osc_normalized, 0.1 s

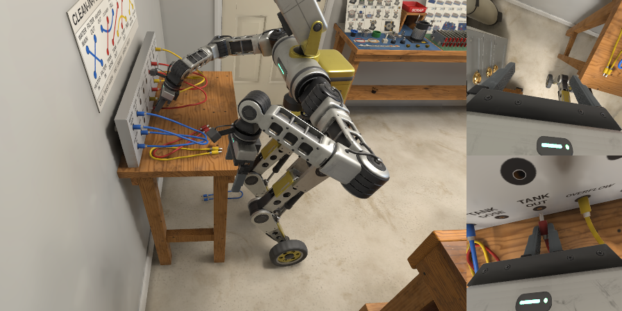R 574 -176 853, 53 -4 -85, -7 -100 0, 16. L 337 380 1012, 20 0 -98, 0 -100 0, 110. Base. Camera 442 920 1590, -14 -71 -69, -99 15 4

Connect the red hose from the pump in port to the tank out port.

[0.013, -0.005, -0.013, 0.000, 0.000, -0.012, 0.99, 0.000, 0.000, 0.000, 0.000, 0.000, 0.000, -1.00, 0.000, 0.000, 0.000]
